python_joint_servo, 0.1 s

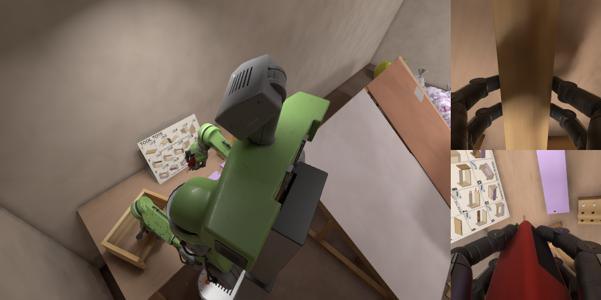R joints -16 -50 72 113 55 -147 -85, 380 -129 341, 39 4 -92, -86 38 -35, 19, tips 21 -16 145, 18 19 146, -18 15 145, -18 -16 145. L joints -4 -33 65 57 35 -109 -133, 414 172 76, 0 0 -100, 99 14 0, 48, tips 19 31 146, 18 -32 146, -18 -31 146, -18 33 146. Torso joints 845. Base. Camera -77 367 1158, 33 -59 -74, -85 -52 3
right.servo_j([-0.277, -0.870, 1.254, 1.977, 0.967, -2.568, -1.487])
right.gripper.move(0.019)
right.move_thumb(0.021, -0.016, 0.145)
right.move_index(0.018, 0.019, 0.146)
right.move_middle(-0.018, 0.015, 0.145)
right.move_ring(-0.018, -0.016, 0.145)
left.servo_j([-0.076, -0.569, 1.134, 0.996, 0.611, -1.899, -2.318])
left.gripper.move(0.048)
left.move_thumb(0.019, 0.031, 0.146)
left.move_index(0.018, -0.032, 0.146)
left.move_middle(-0.018, -0.031, 0.146)
left.move_ring(-0.018, 0.033, 0.146)
torso.move(0.845)
base.move(0.000, 0.000, 0.000)

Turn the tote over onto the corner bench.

right.servo_j([-0.277, -0.870, 1.258, 1.974, 0.969, -2.571, -1.485])
right.gripper.move(0.005)
right.move_thumb(0.018, 0.017, 0.125)
right.move_index(0.028, -0.031, 0.109)
right.move_middle(-0.018, -0.031, 0.110)
right.move_ring(-0.018, 0.031, 0.110)
left.servo_j([-0.075, -0.565, 1.117, 0.995, 0.600, -1.890, -2.359])
left.gripper.move(0.033)
left.move_thumb(0.019, -0.006, 0.129)
left.move_index(0.020, 0.022, 0.116)
left.move_middle(-0.016, 0.022, 0.116)
left.move_ring(-0.016, -0.022, 0.114)
